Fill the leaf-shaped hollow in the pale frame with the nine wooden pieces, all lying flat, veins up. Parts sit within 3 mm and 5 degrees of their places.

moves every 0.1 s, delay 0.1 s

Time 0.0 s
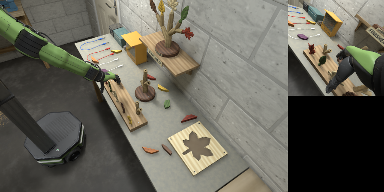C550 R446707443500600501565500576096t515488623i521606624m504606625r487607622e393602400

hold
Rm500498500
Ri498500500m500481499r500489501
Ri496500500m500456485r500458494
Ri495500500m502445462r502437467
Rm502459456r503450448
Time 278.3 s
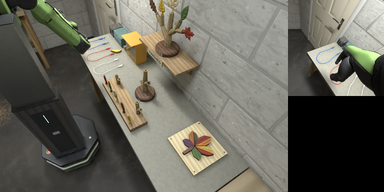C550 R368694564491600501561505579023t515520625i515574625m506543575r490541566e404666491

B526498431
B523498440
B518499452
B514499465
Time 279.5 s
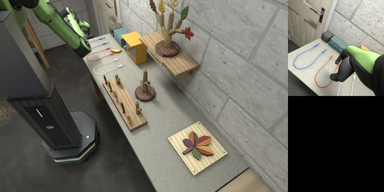C550 R389694562492600503578505562023t515520625i515574625m506543575r490541566e407666482

hold
B500500500
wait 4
R502502501500502500500
R505505503499505500500
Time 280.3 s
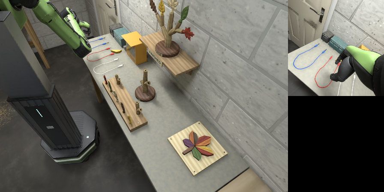C550 R389694562492600503578505562023t515520625i515574625m506543575r490541566e407666482

R508507505499508501500
R511510507498511501500
R514512508498514501500
R516513510498516501500
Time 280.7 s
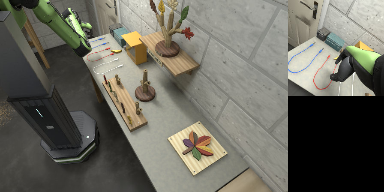C550 R393697565491600502585507551023t515520625i515574625m506543575r490541566e406667485

R517513510498517501500
R518513510498517500500
R518513509498517500500
R518513509498517500500
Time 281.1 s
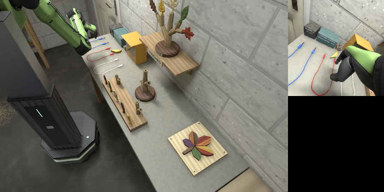C550 R400703568490599501595509529023t515520625i515574625m506543575r490541566e405668491

R518512509498517500500
R518512508499517500500
R517512507499517499500
R517511506499517499500
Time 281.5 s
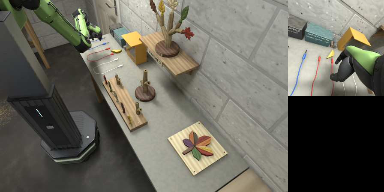C550 R407709572490599502599510505023t515520625i515574625m506543575r490541566e403669497

R517510506499517499500
R517511506499517499500
R516511506499517499500
R516510506499517499500
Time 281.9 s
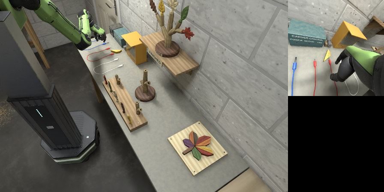C550 R414713574491600502598509480023t515520625i515574625m506543575r490541566e402669504

R516509505499517498500
R515509505499517498500
R515509504499517498500
R515509504499517498500
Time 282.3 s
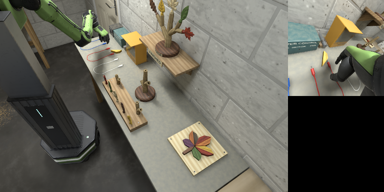C550 R421718577494600502590507456023t515520625i515574625m506543575r490541566e401668512

R515508504500517497500
R514507504500517497500
R514507503500517497500
R514507503500517497500
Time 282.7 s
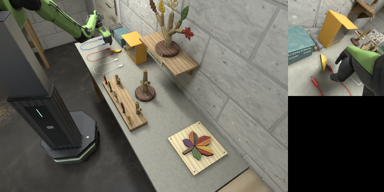C550 R427721578498600503576503435023t515520625i515574625m506543575r490541566e400666519

R515506502500517497500
R514505502500517496500
R513504502501516496500
R513504501501516496500
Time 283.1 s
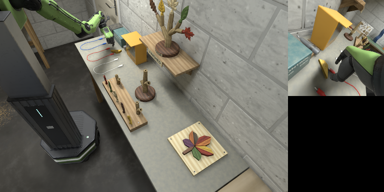C550 R433724580503600502558500419023t515520625i515574625m506543575r490541566e399662528

R513504501501517496500
R513504501501517496500
R512503500502516495500
R511502499502516495500
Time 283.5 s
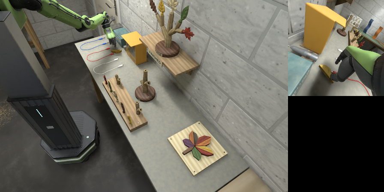C550 R439726580510600502537498407023t515520625i515574625m506543575r490541566e398657537

R509501498502514496500
R507500498502512496500
R505500499502509497500
R504500499501506498500
